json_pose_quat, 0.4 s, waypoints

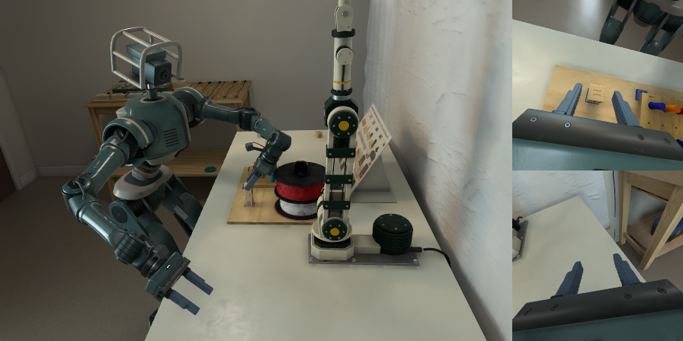R 572 -656 115, 86 0 -51, -1 -100 0, 56. L 446 -63 106, -58 -16 -80, -27 96 0, 56. Base. Camera 995 -1244 786, -36 82 -44, 93 37 -6
{"right": {"position": [0.572, -0.656, 0.115], "rotation": [0.001, 0.869, -0.003, 0.494], "gripper": 0.056}, "left": {"position": [0.446, -0.063, 0.106], "rotation": [0.313, 0.126, -0.940, 0.044], "gripper": 0.056}, "base": [0.000, 0.000, 0.000]}

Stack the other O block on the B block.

{"right": {"position": [0.571, -0.656, 0.115]}, "left": {"position": [0.448, -0.043, 0.146], "rotation": [0.315, 0.170, -0.932, 0.059]}}
